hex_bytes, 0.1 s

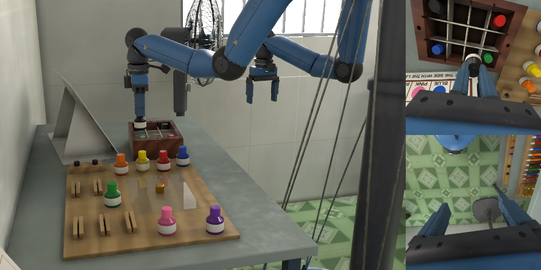R 225 377 1709, 0 100 0, -92 0 -38, 94. L -197 360 1434, 1 100 0, 22 -1 -98, 20. Base. Camera 496, 0 29 96, 100 -1 0

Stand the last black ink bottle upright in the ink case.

800800800800800800000800800800800800800FFF800800800
